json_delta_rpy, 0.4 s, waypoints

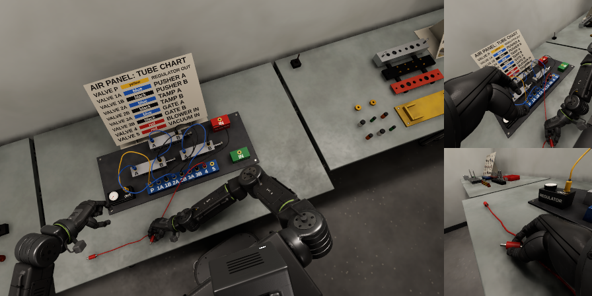R 366 202 10, -26 66 -70, 92 39 3, 2, tips 16 30 105, 16 52 106, 5 37 54, -8 34 49, -18 33 44. L 431 218 380, -24 -35 -91, -82 57 0, 14, tips 13 -21 104, 13 -58 105, 5 -37 62, -8 -34 56, -18 -33 50. Base. Camera 157 -1 1220, 29 -19 -94, -56 -83 -1

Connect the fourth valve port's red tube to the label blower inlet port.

{"right": {"position": {"x": 4.5, "y": -30.0, "z": 70.2}, "rotation": {"roll": -0.1, "pitch": 0.0, "yaw": 10.5}, "grip": 0.00, "thumb": {"thumb_x": -2.4, "thumb_y": 16.7, "thumb_z": -5.9}, "index": {"index_x": 0.1, "index_y": -18.2, "index_z": -7.0}, "middle": {"middle_x": 0.0, "middle_y": 1.0, "middle_z": -2.0}, "ring": {"ring_x": 0.0, "ring_y": 1.0, "ring_z": -2.0}, "little": {"little_x": 0.0, "little_y": 1.0, "little_z": -1.0}}, "left": {"position": {"x": 0.3, "y": 0.2, "z": -0.1}, "thumb": {"thumb_x": 0.0, "thumb_y": 0.1, "thumb_z": -0.1}, "index": {"index_x": -0.1, "index_y": -0.1, "index_z": 0.0}, "middle": {"middle_x": 0.0, "middle_y": -0.2, "middle_z": -0.2}, "ring": {"ring_x": 0.0, "ring_y": 0.0, "ring_z": 0.1}, "little": {"little_x": 0.3, "little_y": -0.3, "little_z": -0.4}}, "base": {"forward": -0.1, "left": 0.2, "turn_left": 0.0}}
